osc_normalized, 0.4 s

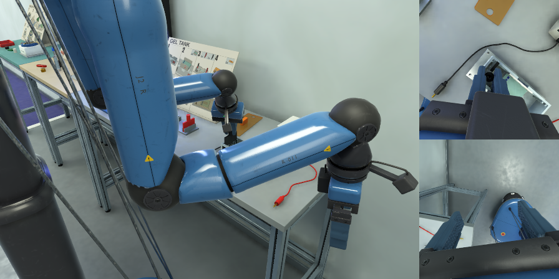R 386 -363 161, 10 -5 -99, -85 -52 -6, 94. L 494 136 99, 33 28 -90, 67 -74 1, 15. Base. Camera -57 -587 619, 46 72 -52, 83 -55 -3

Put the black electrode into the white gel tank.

[0.000, 0.000, 0.000, 0.000, 0.000, 0.000, -1.00, 0.010, 0.000, -0.142, -0.006, 0.025, 0.002, 0.80, 0.000, 0.000, 0.000]
